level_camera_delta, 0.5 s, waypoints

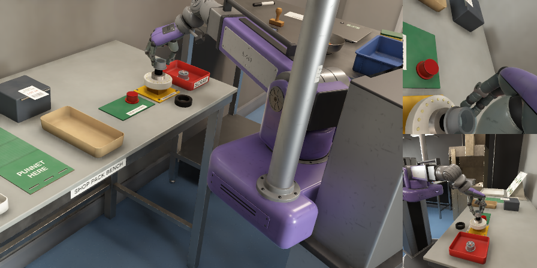R -53 662 1538, -5 96 29, -99 0 -17, 29, tips 15 23 122, 24 68 123, 7 66 123, -8 29 64, -17 31 56. Base. Camera 776, 6 51 86, 99 -12 0

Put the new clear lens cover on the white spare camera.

R497505500500500500485t501515496i499493499m500493497r500500499l501500501
